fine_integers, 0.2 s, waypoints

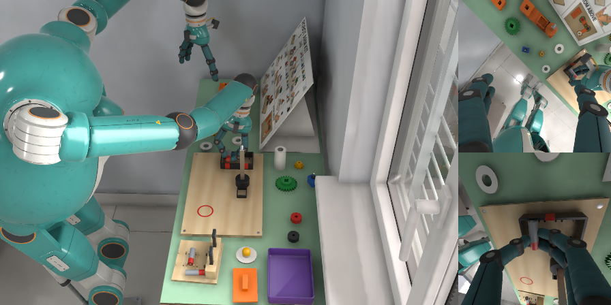R 471 102 50, -22 -11 -97, 97 -17 -20, 9, tips 0 -14 145, 12 12 147, -12 12 146. L 397 270 261, 0 0 -100, 60 -80 0, 126, tips 0 75 145, 12 -74 147, -12 -74 147. Base. Camera 414 -1147 1114, 3 76 -65, 100 -7 -3
47142,10162,4957,-23293,-19845,3713,950,0,-1439,14517,1151,1210,14658,-1151,1232,14649,39719,26967,26073,-29788,-9950,9,12610,0,7515,14544,1151,-7405,14655,-1152,-7405,14655,0,0,0

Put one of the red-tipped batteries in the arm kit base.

47042,10176,4655,-23185,-19793,3532,0,0,-516,14094,1151,583,14417,-1152,605,14407,39718,26944,26071,-29790,-9947,8,12610,0,7516,14543,1151,-7410,14652,-1151,-7410,14652,22,7,-2
